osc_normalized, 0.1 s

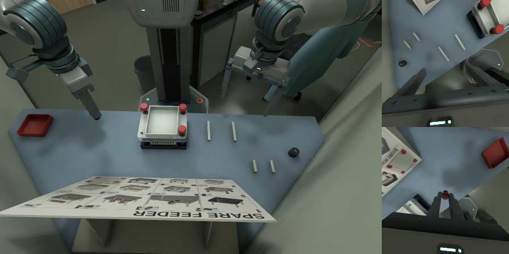R 565 -165 125, 0 0 -100, -73 -68 0, 24. L 521 295 128, 0 0 -100, -46 -89 0, 128. Base. Camera 921 121 578, -56 1 -83, -1 100 2

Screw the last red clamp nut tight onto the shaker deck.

[0.041, 0.117, 0.035, -0.006, -0.007, 0.317, 1.00, 0.000, 0.002, 0.000, 0.000, 0.000, 0.000, -1.00, 0.000, 0.000, 0.000]
